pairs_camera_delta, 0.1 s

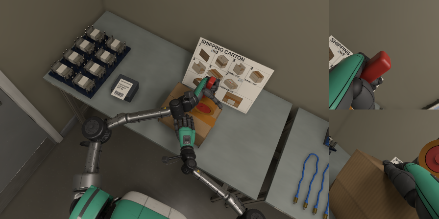R 78 90 1230, -7 -28 96, 3 -96 -28, 1, tips 46 97 88, 24 112 121, 6 114 124, -13 112 120, -33 104 102. L 244 -91 1011, 99 7 11, -2 93 -37, 49, tips -19 26 107, 20 -41 65, 4 -37 65, -8 -32 62, -22 -77 101. Base. Camera 2122, 8 -42 -91

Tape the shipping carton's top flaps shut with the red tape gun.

R: position x=-1 y=+4 z=+8 rotation rx=-1.7 ry=-0.2 rz=+0.1 grip=-1 thumb thumb_x=-1 thumb_y=+0 thumb_z=+1 index index_x=+3 index_y=-6 index_z=+3 middle middle_x=+2 middle_y=-13 middle_z=+3 ring ring_x=+0 ring_y=-2 ring_z=+0 little little_x=+0 little_y=+2 little_z=-1 | L: position x=-10 y=-8 z=+3 rotation rx=-0.5 ry=+0.8 rz=-0.4 grip=+1 thumb thumb_x=+1 thumb_y=+0 thumb_z=+1 index index_x=+0 index_y=-2 index_z=-3 middle middle_x=+0 middle_y=-1 middle_z=-1 ring ring_x=+0 ring_y=+0 ring_z=-1 little little_x=+0 little_y=+0 little_z=+0 | base forward=+0 left=+0 turn_left=+0.0
